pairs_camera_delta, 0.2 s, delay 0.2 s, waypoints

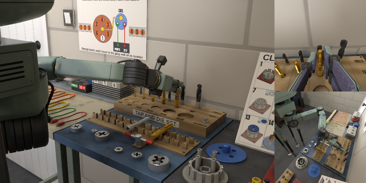R 142 -18 1044, 61 13 78, 76 20 -62, 15. Base. Camera 416, 1 -95 -30

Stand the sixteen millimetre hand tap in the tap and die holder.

position x=+0 y=+18 z=+5 grip=-15 | base forward=+0 left=+0 turn_left=+0.0
